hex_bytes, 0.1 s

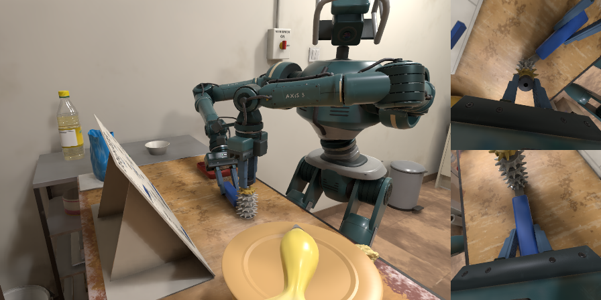R 12 396 800, 21 76 -61, -94 0 -33, 34. L 55 308 675, 0 100 0, 62 0 78, 29. Base. Camera 414, 0 32 95, 100 0 0

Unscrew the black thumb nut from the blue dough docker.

800800800800800800FFC7F68028028008008009CA800800800
